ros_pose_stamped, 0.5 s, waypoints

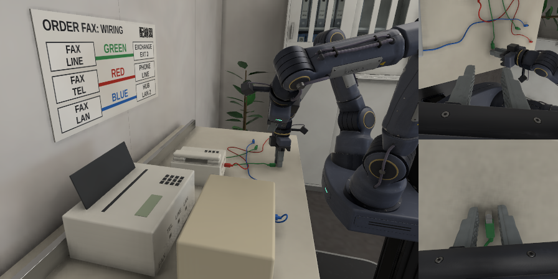R 356 -55 18, 0 0 -100, -30 95 0, 24. L 389 266 283, 15 -70 -70, 1 -71 71, 34. Base. Camera 373 1021 492, 24 -91 -34, -97 -26 2
right_pose: {position: {x: 0.3556, y: -0.0546, z: 0.0183}, orientation: {x: 0.153, y: -0.988, z: 0.002, w: 0.002}}
right_gripper: {position: 0.0240}
left_pose: {position: {x: 0.3895, y: 0.2656, z: 0.2832}, orientation: {x: 0.922, y: 0.034, z: 0.069, w: 0.380}}
left_gripper: {position: 0.0337}
base: {forward: 0.0000, left: 0.0000, turn_left: 0.000}

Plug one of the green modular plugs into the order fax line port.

right_pose: {position: {x: 0.3552, y: -0.0543, z: 0.0161}, orientation: {x: 0.152, y: -0.988, z: 0.002, w: 0.002}}
right_gripper: {position: 0.0000}
left_pose: {position: {x: 0.3894, y: 0.2655, z: 0.2832}, orientation: {x: 0.922, y: 0.034, z: 0.069, w: 0.380}}
base: {forward: -0.0001, left: 0.0000, turn_left: 0.000}
